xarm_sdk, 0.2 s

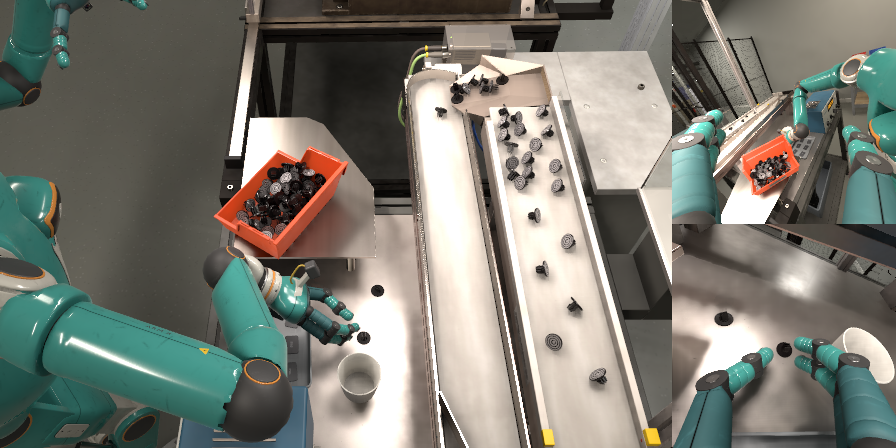R 431 -436 40, 49 -66 -57, -58 -74 35, 22, tips 0 -20 145, 12 19 146, -12 19 146. L 386 55 416, -16 -98 -7, -92 18 -36, 126, tips 0 75 145, 12 -74 147, -12 -74 147. Camera 100 -783 1016, 39 43 -82, 72 -70 -2
right.set_servo_cartesian([430.5, -436.0, 40.3, 148.1, -48.0, -13.3])
right.set_gripper_position(149)
right.move_thumb(0.0, -20.3, 145.5)
right.move_index(11.5, 18.9, 146.5)
right.move_middle(-11.5, 18.9, 146.5)
left.set_servo_cartesian([385.7, 54.9, 416.1, -101.0, -68.5, -179.1])
left.set_gripper_position(850)
left.move_thumb(0.0, 75.2, 145.4)
left.move_index(11.5, -74.1, 146.5)
left.move_middle(-11.5, -74.1, 146.5)

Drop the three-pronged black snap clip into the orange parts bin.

right.set_servo_cartesian([431.4, -437.8, 39.3, 148.1, -48.0, -13.3])
right.set_gripper_position(155)
right.move_thumb(0.0, -20.8, 145.4)
right.move_index(11.5, 19.1, 146.6)
right.move_middle(-11.5, 19.1, 146.6)
left.set_servo_cartesian([385.9, 55.0, 416.0, -100.9, -68.5, -179.2])
